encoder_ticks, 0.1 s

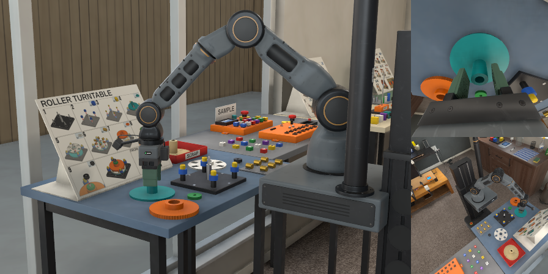R joints -29 43 94 0 43 1, 491 242 45, 0 0 -100, 48 -88 0, 46. Torso joints 490. Base. Camera -470 1409 496, 54 -81 -22, -83 -56 0
1714,2540,3121,2046,2532,2057,46,490,0,0,2048

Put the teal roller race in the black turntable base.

1714,2555,3120,2046,2518,2057,6,490,0,0,2048
